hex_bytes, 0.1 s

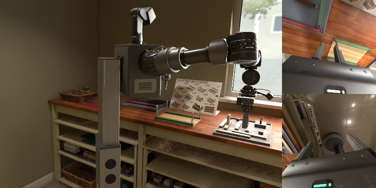R 485 306 966, 0 100 0, -44 0 -90, 110. L 194 305 1826, 0 100 0, 89 0 -46, 33. Base. Camera 515, 1 19 98, 100 -3 0

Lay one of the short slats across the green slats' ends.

800800800800800800000800800800800800800B338208018CC
